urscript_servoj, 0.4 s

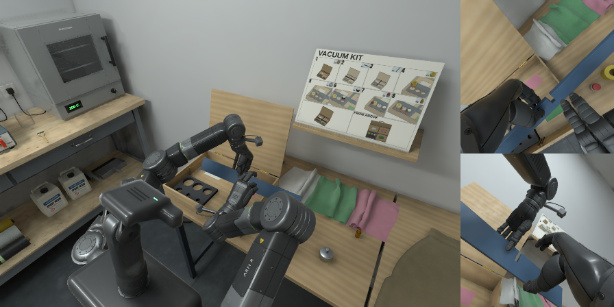R joints 135 5 -128 121 -162 99 -47, 551 8 224, 87 1 -49, 49 0 87, 79, tips 14 0 124, 24 93 125, 6 93 125, -10 40 66, -21 39 60. L joints 112 12 -75 53 85 -103 39, 596 77 215, -47 0 -88, -88 5 47, 2, tips 17 -37 124, 21 -56 126, 4 -53 125, -13 -50 121, -27 -49 108. Torso joints 181. Base. Camera -26 -366 903, 63 49 -60, 58 -81 -6
servoj([2.3543, 0.0840, -2.2257, 2.1164, -2.8190, 1.7364, -0.8148]) # right
rq_move(46) # right
set_thumb([0.014, 0.000, 0.124]) # right
set_index([0.024, 0.093, 0.125]) # right
set_middle([0.006, 0.093, 0.125]) # right
set_ring([-0.010, 0.040, 0.066]) # right
set_little([-0.021, 0.039, 0.060]) # right
servoj([1.9553, 0.2121, -1.3093, 0.9332, 1.4769, -1.8055, 0.6797]) # left
rq_move(250) # left
set_thumb([0.017, -0.037, 0.124]) # left
set_index([0.021, -0.056, 0.126]) # left
set_middle([0.004, -0.053, 0.125]) # left
set_ring([-0.013, -0.050, 0.121]) # left
set_little([-0.027, -0.049, 0.108]) # left
set_torso([0.181])
set_base([0.000, 0.000, 0.0000])

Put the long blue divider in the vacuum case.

servoj([2.4903, 0.3634, -2.2504, 2.2555, -2.8001, 1.4494, -0.8850]) # right
set_thumb([0.015, 0.000, 0.124]) # right
set_index([0.024, 0.094, 0.125]) # right
set_little([-0.022, 0.039, 0.059]) # right
servoj([1.9497, 0.2414, -1.3090, 0.9714, 1.4661, -1.7952, 0.6927]) # left
rq_move(255) # left
set_thumb([0.016, -0.075, 0.103]) # left
set_index([0.019, -0.029, 0.112]) # left
set_middle([0.005, -0.041, 0.119]) # left
set_ring([-0.012, -0.048, 0.120]) # left
set_little([-0.026, -0.049, 0.108]) # left
set_base([0.000, 0.000, -0.0003])
